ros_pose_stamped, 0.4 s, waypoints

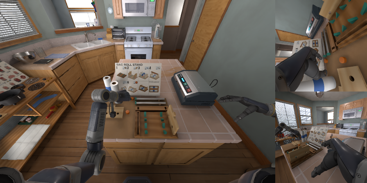R 429 -500 1123, -2 77 -64, 84 36 41, 96, tips 15 -12 123, 20 103 125, 4 106 125, -13 106 122, -29 104 102. L 565 92 1042, 49 13 -86, -34 94 -5, 26, tips 15 -18 124, 15 -75 125, 6 -44 74, -10 -40 66, -21 -39 59. Base. Head 0 41. Camera 117 -2 1533, 75 0 -66, 0 -100 0
right_pose: {position: {x: 0.4288, y: -0.4996, z: 1.1229}, orientation: {x: -0.427, y: -0.799, z: -0.368, w: 0.209}}
right_gripper: {position: 0.0960}
right_thumb: {thumb_x: 0.0152, thumb_y: -0.0124, thumb_z: 0.1229}
right_index: {index_x: 0.0205, index_y: 0.1026, index_z: 0.1252}
right_middle: {middle_x: 0.0042, middle_y: 0.1064, middle_z: 0.1255}
right_ring: {ring_x: -0.0130, ring_y: 0.1062, ring_z: 0.1221}
right_little: {little_x: -0.0286, little_y: 0.1042, little_z: 0.1019}
left_pose: {position: {x: 0.5652, y: 0.0917, z: 1.0424}, orientation: {x: -0.175, y: 0.949, z: 0.022, w: 0.260}}
left_gripper: {position: 0.0262}
left_thumb: {thumb_x: 0.0148, thumb_y: -0.0182, thumb_z: 0.1243}
left_index: {index_x: 0.0151, index_y: -0.0749, index_z: 0.1252}
left_middle: {middle_x: 0.0064, middle_y: -0.0439, middle_z: 0.0737}
left_ring: {ring_x: -0.0097, ring_y: -0.0399, ring_z: 0.0664}
left_little: {little_x: -0.0215, little_y: -0.0387, little_z: 0.0595}
base: {forward: 0.0000, left: 0.0000, turn_left: 0.000}
head: {pan: 0.001, tilt: 0.721}

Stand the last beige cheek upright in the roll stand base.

right_pose: {position: {x: 0.4288, y: -0.4998, z: 1.1228}, orientation: {x: -0.428, y: -0.799, z: -0.368, w: 0.209}}
right_thumb: {thumb_x: 0.0152, thumb_y: -0.0119, thumb_z: 0.1234}
right_index: {index_x: 0.0206, index_y: 0.1058, index_z: 0.1239}
right_middle: {middle_x: 0.0043, middle_y: 0.1066, middle_z: 0.1254}
right_ring: {ring_x: -0.0129, ring_y: 0.1064, ring_z: 0.1221}
right_little: {little_x: -0.0285, little_y: 0.1043, little_z: 0.1019}
left_pose: {position: {x: 0.6107, y: 0.1977, z: 0.9859}, orientation: {x: 0.010, y: 0.965, z: -0.025, w: 0.261}}
left_gripper: {position: 0.0263}
left_thumb: {thumb_x: 0.0152, thumb_y: -0.0185, thumb_z: 0.1244}
left_index: {index_x: 0.0158, index_y: -0.0745, index_z: 0.1251}
left_middle: {middle_x: 0.0064, middle_y: -0.0439, middle_z: 0.0735}
left_ring: {ring_x: -0.0097, ring_y: -0.0399, ring_z: 0.0665}
left_little: {little_x: -0.0213, little_y: -0.0388, little_z: 0.0595}
head: {pan: 0.001, tilt: 0.720}
